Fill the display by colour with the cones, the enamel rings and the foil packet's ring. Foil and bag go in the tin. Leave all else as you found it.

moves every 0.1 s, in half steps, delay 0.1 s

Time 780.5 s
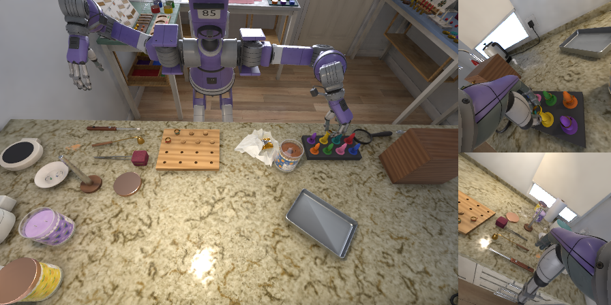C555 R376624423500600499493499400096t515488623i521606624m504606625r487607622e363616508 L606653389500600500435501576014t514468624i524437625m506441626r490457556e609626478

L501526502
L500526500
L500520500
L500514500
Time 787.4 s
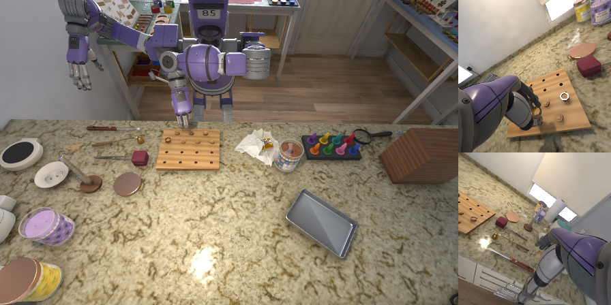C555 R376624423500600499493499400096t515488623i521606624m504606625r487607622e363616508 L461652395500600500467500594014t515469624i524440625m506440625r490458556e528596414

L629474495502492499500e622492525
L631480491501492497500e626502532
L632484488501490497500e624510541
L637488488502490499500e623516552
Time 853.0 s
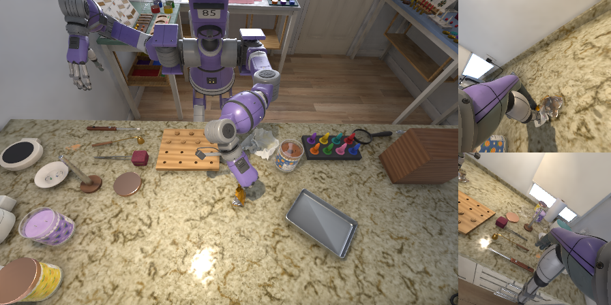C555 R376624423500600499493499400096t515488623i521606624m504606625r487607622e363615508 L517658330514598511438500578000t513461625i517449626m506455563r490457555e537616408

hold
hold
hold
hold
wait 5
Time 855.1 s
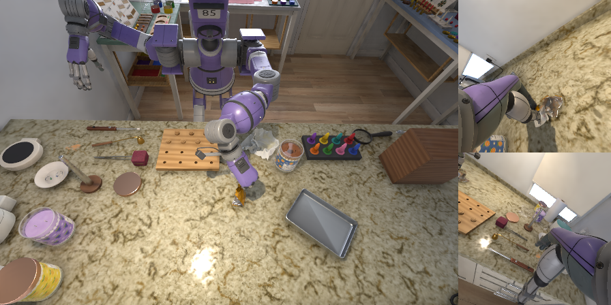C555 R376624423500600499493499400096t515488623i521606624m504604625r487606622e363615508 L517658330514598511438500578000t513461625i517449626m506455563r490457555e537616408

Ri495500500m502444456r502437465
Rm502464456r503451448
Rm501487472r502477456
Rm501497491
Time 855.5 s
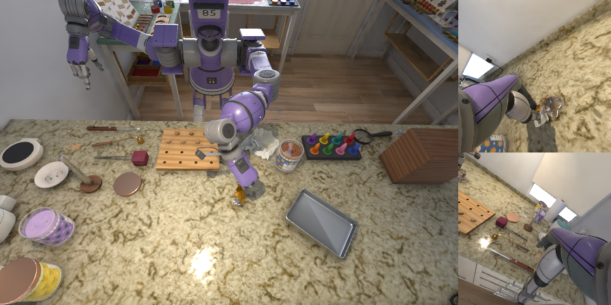C555 R376624423500600499493499400072t515488623i516604624m506545582r490540581e363615508 L517658330514598511438500578000t513461625i517449626m506455563r490457555e537616408

Rm500499495r500499493
Rr500501496
Re495510496
Re491518482
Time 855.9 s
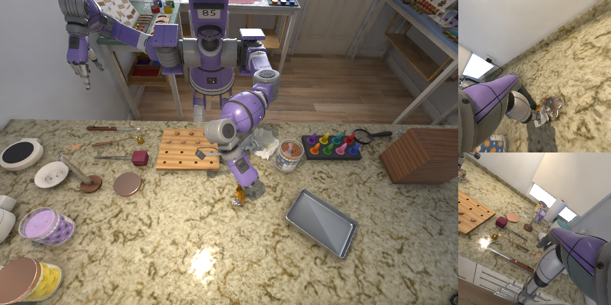C555 R376624423500600499493499400071t515488623i515604624m506544575r490540567e363615508 L517658330514598511438500578000t513461625i517449626m506455563r490457555e537616408

Re488526477 L500500500
R507498496t500505501i500495501 L501500502497504504500
R523492492501500497500t500510501i500490501 L501498506493508508500
R547488482502500495500t500512501i500488500 L504496507491510514500
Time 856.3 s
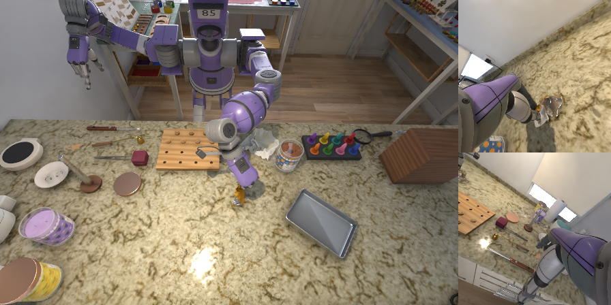C555 R377623423500600499493499400066t515490624i515600626m506544575r490541566e361619505 L517658330512599509439500580000t513461625i517449626m506455563r490457555e538616408

R572486466503500489500t500513500 L504498507489512517500
R589488450504498486500t500512500i500492499e479504384 L502500508488514520500
R600490442505498484500t500513500i500489500e484528334 L503500510487516523500
R603492438506500481500t500514500i500486500e504544308 L504502512487516523500
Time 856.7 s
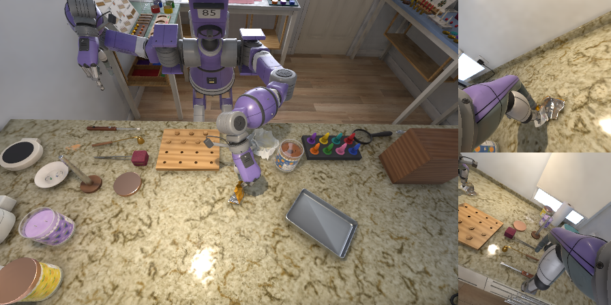C555 R393621415508600502494502400045t515506624i515588625m506544575r490541566e358618489 L517658331500600500447500585000t513461625i517449626m506455563r490457555e551616410

R607496429507500478500t500512500i500487500 L504502512488518524500
R605498421507498478500t500510500i500495500e537508358 L506500511489518526500e566514526
R604504419508498477500t500502500i500496500e538490401 L506500511488518529500e562518528
R602506419507498476500t500501500i500497500e542492412 L506502511488518529500e560524532
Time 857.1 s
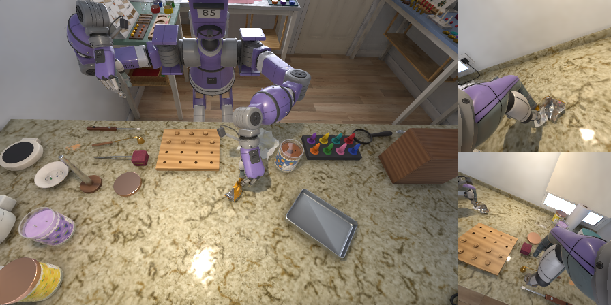C555 R416620399524597507495508400024t515520624i515575625m506543574r490541566e361625452 L517658333482598492459500591000t513461625i517449626m506455563r490457555e565619415

R599504418507498476500t500498500i500499500e550506410 L503504510490518528500
R600504411508500473500t500508499i500492499m500500499r500500499e560506409 L503506510490518528500
R599506409508500473500t500503500i500499500m500501500r500499500e561510420 L505508509492518527500
R598510407508500473500t500506499i500494499m500500499r500500499e565510427 L505506509494518526500
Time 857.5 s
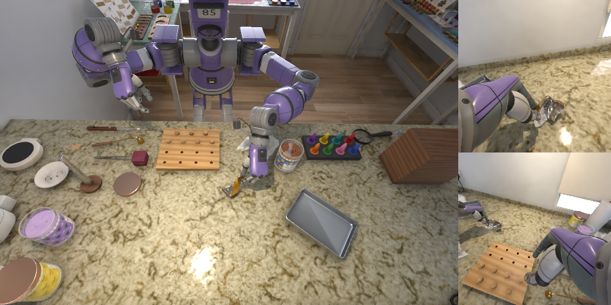C555 R438620382541590514498516401020t515522624i516570625m506543574r490541566e372624433 L517659335461591488471500596000t513461625i517449626m506455563r490457555e577624421

R593516407509498475500t500499500i500502500m500500501r500500501 L504504507494516526500
R586522406509498475500 L503506505494514523500
R583528401508500473500i499503501 L503506505495512521500
R578536400507502476500 L502504504498510517500
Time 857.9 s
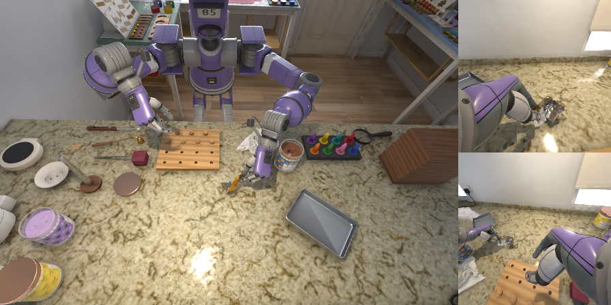C555 R459623363556580521503524403019t515523624i516570625m506543575r490540566e387627418 L517659337444582490482500598000t513461625i517449625m506455563r490457555e583630427

R576548400507500476500 L501502502498506510500
R578556404507500478500
R578566408507500478500
R578572417506502481500
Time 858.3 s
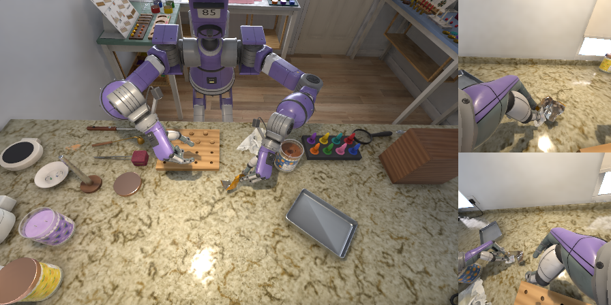C555 R477633342568568527508530405020t515523624i515572626m506543575r490540567e404632408 L517660337439579491486501599000t513461625i517449625m506455563r490457555e585633428

R576578434507502483500
R570574458503502485500
R561562483503502489500
R552548500501502493500
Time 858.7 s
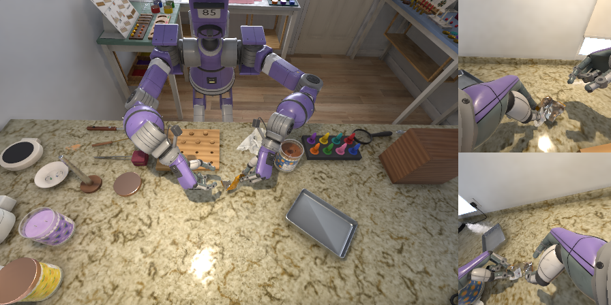C555 R493648331575558531512534407020t515523624i515572626m506543575r490540567e422637403 L517660337439579491486500599000t513461625i517449625m506455563r490457555e585633428

R538532507
R523520508
R509508504
hold
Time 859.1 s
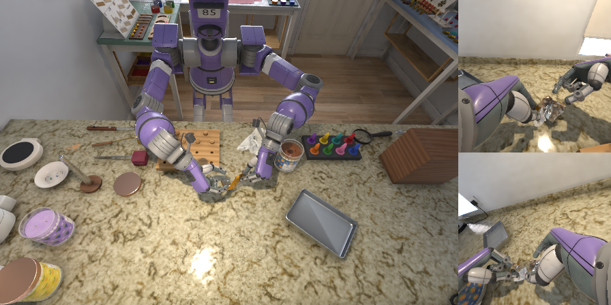C555 R501653333577556530512533407020t515523624i515572626m506543575r490540567e425642403 L517660337439579491486500599000t513461625i517449625m506455563r490457555e585633428

hold
hold
hold
L498502501
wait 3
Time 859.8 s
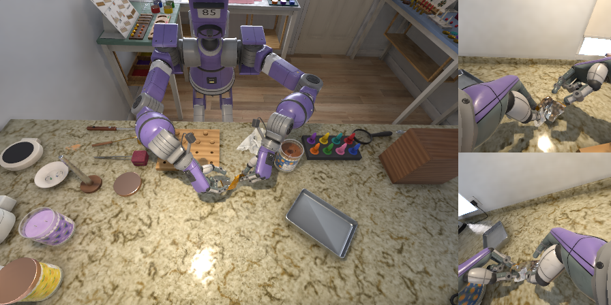C555 R500653332577557530512533407020t515523624i515572626m506543575r490540567e425643404 L516660337439579491486500599000t513461625i517449625m506455563r490457555e585633428

hold
hold
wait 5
R507504496
R516508492
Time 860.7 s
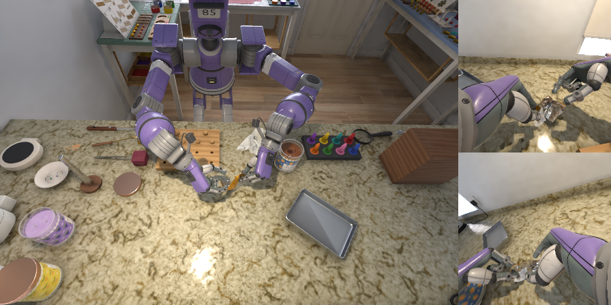C555 R500653332577557530512533407020t515523624i515572626m506543575r490540567e425643404 L516660337439579491486500599000t513461625i517449625m506455563r490457555e585633428

R523512492
R526514498
R524516503
R522516507
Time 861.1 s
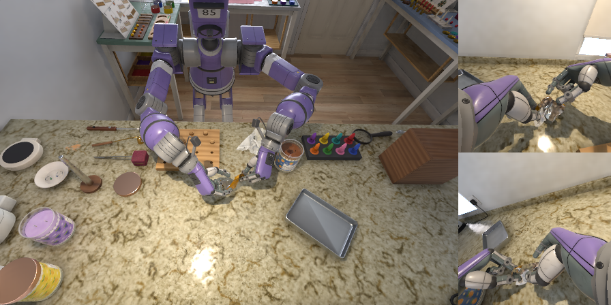C555 R505656331577557530512533407020t515523624i515572626m506543575r490540567e429642403 L517660337439579491486500599000t513461625i517449625m506455563r490457555e585633428

R514512506
R510508506
hold
hold
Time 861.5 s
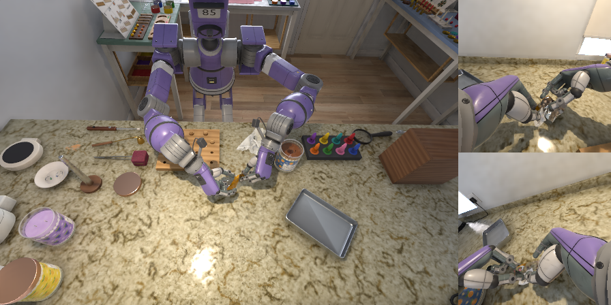C555 R508658333577556530512533407020t515523624i515572626m506543575r490540567e431644403 L516660337439579491486500599000t513461625i517449625m506455563r490457555e585633428

hold
Rt500504501i500494500
hold
Rt500505500i500494499
Rt500506500i500494500
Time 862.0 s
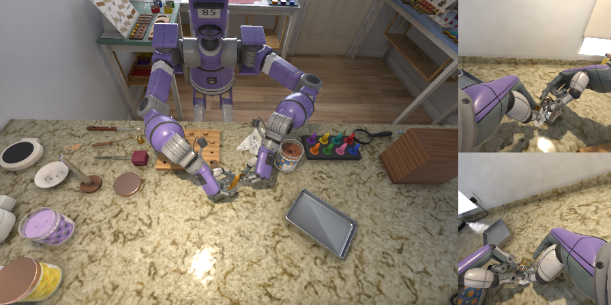C555 R508658333577557530512533407016t515525625i515568626m506543575r490540567e430644403 L516660337439579491486500599000t513461625i517449625m506455563r490457555e585633428

Rt500506500i501494500
hold
Rt500505500i501494500
Rt500505500i500494500
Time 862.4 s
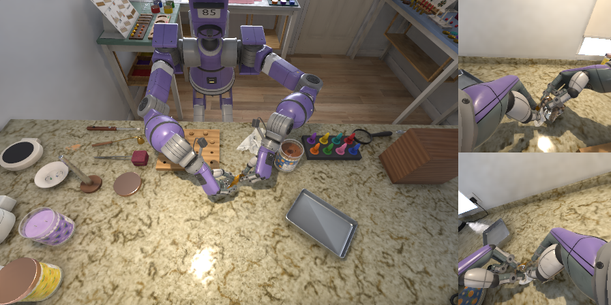C555 R508658333577557530512533407006t515531625i516561626m506543575r490540567e430644403 L516660337439579491486500599000t513461625i517449625m506455563r490457555e585633428

Rt500505500i500494500
Rt500506500i501494500
Rt500506500i501494500
Rt500506500i501494499
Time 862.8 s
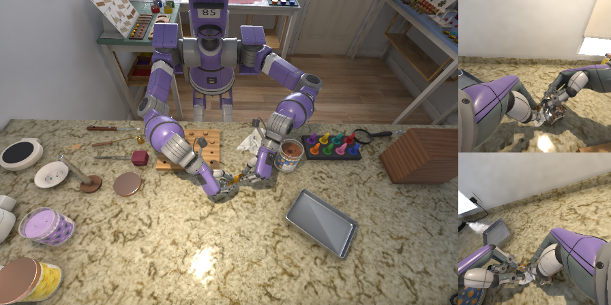C555 R508658333577557530512533407000t515537625i516555626m506543575r490540567e430644403 L516660337439579491486500599000t513461625i517449625m506455563r490457555e585633428

Rt500507499i501493498
hold
Rt500505498i500496499
Rt500509497i501491497m500500498r500500498
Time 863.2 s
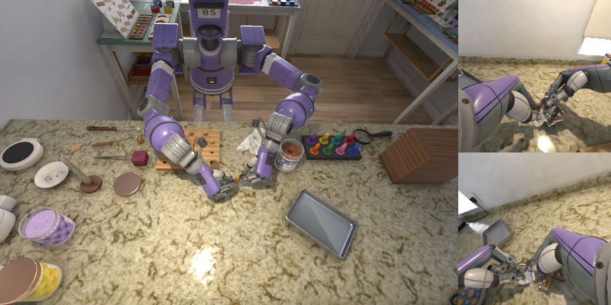C555 R508658333577557530512533407000t515540626i517553626m506543575r490540567e430644403 L516660337439579491486500599000t513461625i517449625m506455563r490457555e585633428

Rt501513495i502487495m500500497r500500497
Rt501515495i502486495m500500497
Rm500500497r500500497
Rm500500497r500500497
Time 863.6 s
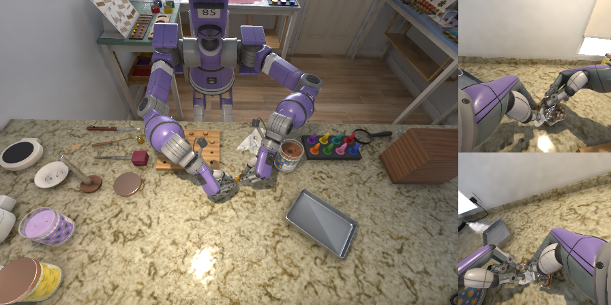C555 R508658333577557530512533407000t515540625i516553626m506544572r490540564e430644403 L516660337439579491486500599000t513461625i517449625m506455563r490457555e585633428

Rm500500497
Rm500500497r500500497
Rm500500497
Rm500500497r500501497
Rm500500497r500501497
Rm500500497
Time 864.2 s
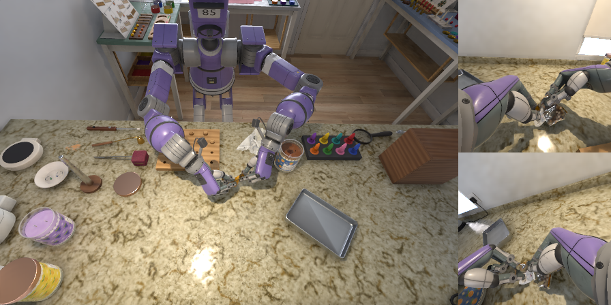C555 R508658333577557530512533407000t515540625i516552626m506544566r490541559e430644403 L516660337439579491486500599000t513461625i517449625m506455563r490457555e585633428

Rr500501498
R498504501m500501498 L500502500
R498508501r500501499 L500508500
R498514501r500501499 L500514500
R500518500 L500516500
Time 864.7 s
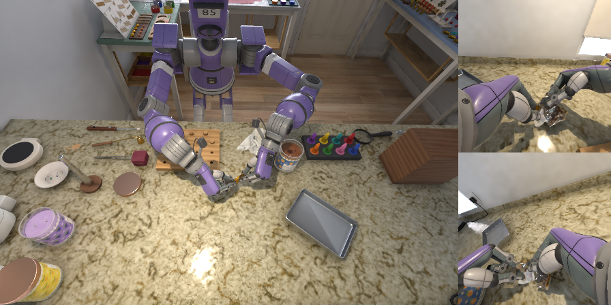C555 R508659333577557530512533407000t515540625i516552626m506544563r490542556e430645404 L516660337439579491486500599000t513461625i517449625m506455563r490457555e585633428

R500518500 L501516502
R500516500 L501514502
R500512500 L501512502
L502508499
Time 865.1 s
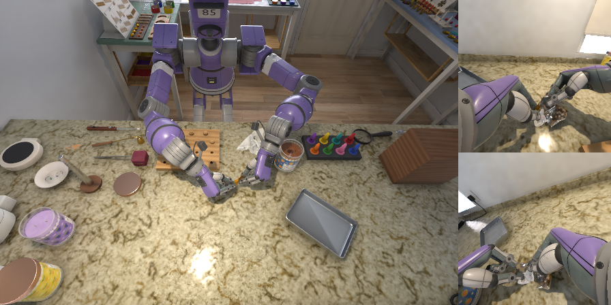C555 R508663333577557530512533407000t515540625i516552626m506545563r490543555e430647404 L517664338439579491486500599000t513461625i517449625m506455563r490457555e585635429

R500502500
L500502500
hold
hold
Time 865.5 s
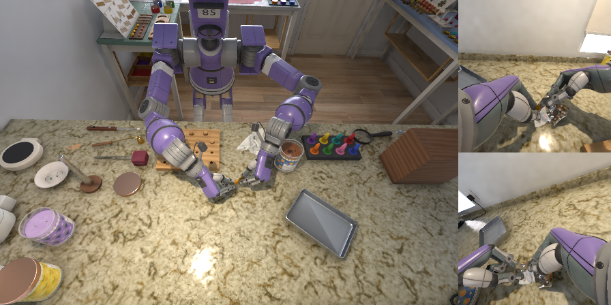C555 R508664333577557530512533407000t515540625i516552626m506545563r490543555e430647404 L517665338439579491486500599000t513461625i517449625m506455563r490457555e585635429

hold
Lt503485495i502513495
Lt503492497i501505498m500500503r500501503
Lt502504499i498490501m500502507r500502507
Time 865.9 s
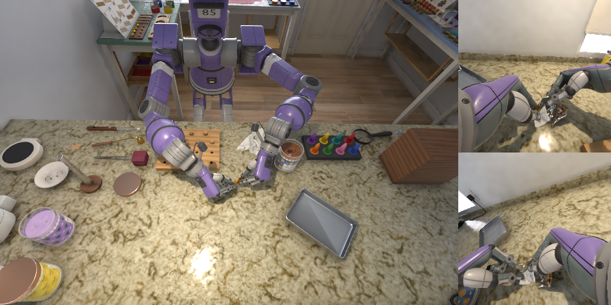C555 R508664333577557530512533407000t515540625i516552626m506545563r490543555e430647404 L517665338439579491486500599000t513461625i517449625m506455563r490457555e585635429

Lt502511499i498486500m500500508
Lt502513500i498485500m500500506r500501506
Lt501509500m500500502r500501505
Lt500504500i499496500m500500502
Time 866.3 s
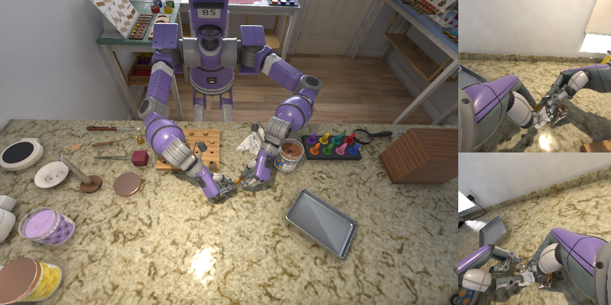C555 R508664333577557530512533407000t515540625i516552626m506545563r490543555e430647404 L517665338439579491486500599008t515469624i515437626m506456571r490459562e585635429

Li500499500m500500502
hold
Lm500500502
L500498500
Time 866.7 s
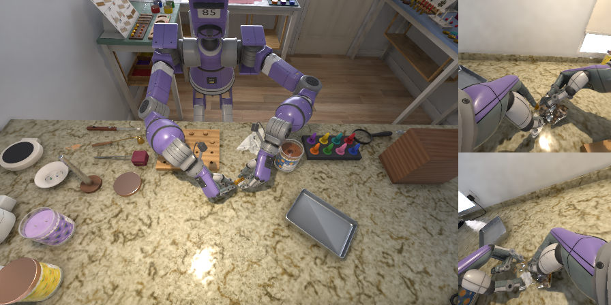C555 R508664333577557530512533407000t515540625i516552626m506545563r490543555e430647404 L517665338439579491486500599013t515473624i515433626m506456573r490460566e585635429

R497498499 L503496501
R493494499 L505492502
R485490497 L508490502
R478488496 L510486502
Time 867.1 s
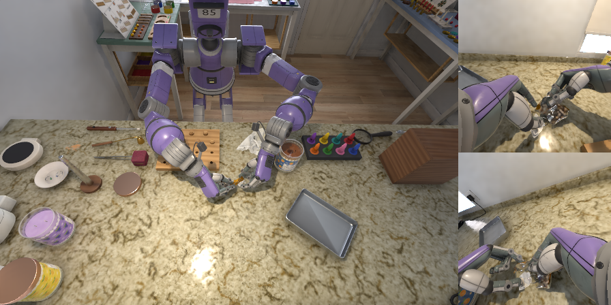C555 R507663333577557530512533407000t515540625i516552626m506545563r490543555e430647404 L517664338439579491486500599014t515473624i515433626m506456574r490460566e586635429

R469486494 L512484501
R466482496 L514482501
R466480496 L514484501
R472482499 L511488503
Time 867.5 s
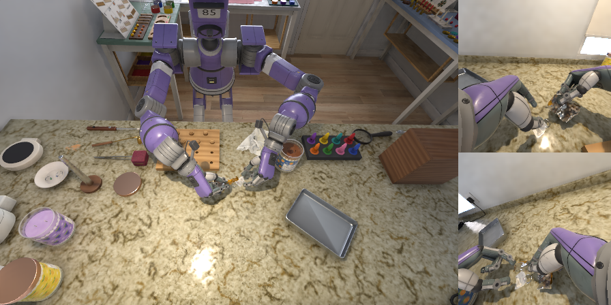C555 R501660332577557530512533406000t515540625i516552626m506545563r490543555e426646404 L520661338439579491486501599014t515473624i515433626m506456574r490460566e587634430

R484490500 L508492502
hold
hold
hold
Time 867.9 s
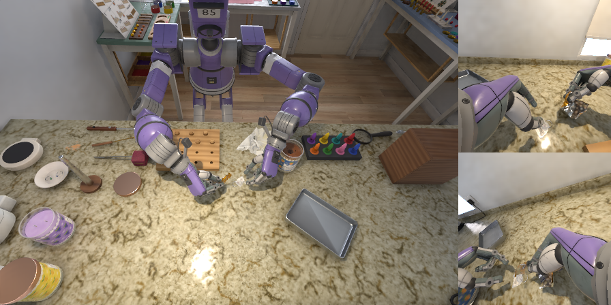C555 R498658332577557530512533406000t515539625i516552626m506545563r490543555e424645404 L521659339439579491486500599014t515473624i515433626m506456574r490460566e587633431

R500500500
R498498501 L498500501502500499500t500502500i500498500
R484490504 L496502502502498492500
R465482507 L495504503504494482500t500502500
R442474510e452492508 L490504503504490473500e484472483
R428470514 L490504503506488469500
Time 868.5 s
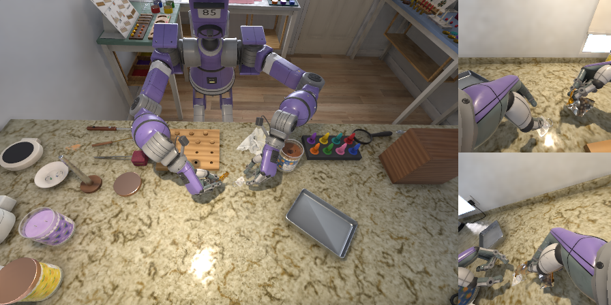C555 R494656332577557530512533406000t515539625i516552626m506545563r490543555e421645405 L521660339444583491484500599016t515475624i515432626m506456574r490460566e586632430

R418464516 L488502504507486467500
R420464516 L491504505507486467500
R423466514 L491504505509486466500
R434470512 L488504504511486465500
